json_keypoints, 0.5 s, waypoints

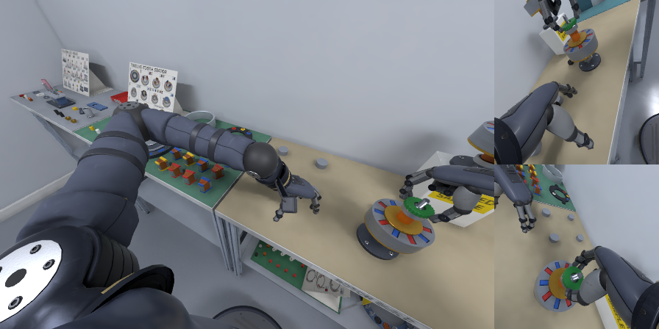R 496 -210 194, -2 2 -100, 73 68 0, 48, tips 15 16 124, 24 79 126, 6 79 125, -10 43 56, -22 42 51. L 406 34 103, -7 -6 -100, -68 73 0, 96, tips 15 10 124, 24 -104 125, 6 -104 125, -10 -40 66, -21 -39 60. Base. Camera 124 39 521, 64 34 -69, 47 -88 0
{"right": {"points": [498.5, -212.6, 314.0, 470.8, -232.9, 194.1, 520.5, -186.5, 194.1], "thumb": [15.1, 15.9, 124.4], "index": [24.0, 78.5, 125.7], "middle": [6.3, 79.3, 125.4], "ring": [-10.0, 42.8, 55.7], "little": [-21.7, 41.6, 50.5]}, "left": {"points": [414.0, 42.0, 222.2, 366.5, 76.8, 102.7, 445.6, -8.0, 102.8], "thumb": [14.8, 10.0, 123.6], "index": [23.9, -104.0, 124.6], "middle": [6.3, -104.2, 125.3], "ring": [-9.8, -40.1, 66.1], "little": [-21.4, -39.3, 60.0]}, "base": [0.0, 0.0, 0.000]}

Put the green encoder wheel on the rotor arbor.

{"right": {"points": [522.9, -213.8, 333.6, 495.5, -249.0, 213.9, 545.7, -176.7, 213.5], "thumb": [14.9, 4.3, 124.4], "index": [23.9, 89.1, 125.7], "middle": [6.3, 88.3, 125.2], "ring": [-10.0, 39.8, 58.7], "little": [-21.7, 39.6, 55.5]}, "left": {"points": [413.8, 41.9, 222.3, 366.3, 76.7, 102.8, 445.5, -8.1, 102.9], "thumb": [14.8, 10.7, 123.3], "index": [23.8, -104.0, 124.6], "middle": [6.3, -104.1, 125.1], "ring": [-9.9, -40.0, 65.9], "little": [-21.2, -39.4, 60.0]}}
